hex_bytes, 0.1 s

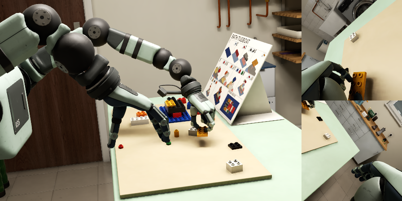R -48 277 736, 0 100 0, 97 0 23, 81, tips 13 -10 103, 18 89 104, 3 89 105, -11 90 102. L 122 438 1189, 0 100 0, -63 0 77, 16, tips 14 -19 91, 15 -58 92, 6 -36 55, -8 -36 48. Base. Camera 490, -2 27 96, 100 8 0

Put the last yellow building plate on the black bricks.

8008008008008008000008008008008008008008008008008008008007A789D7B18157F77C7FCC800800800800800800800800800800800800800800800
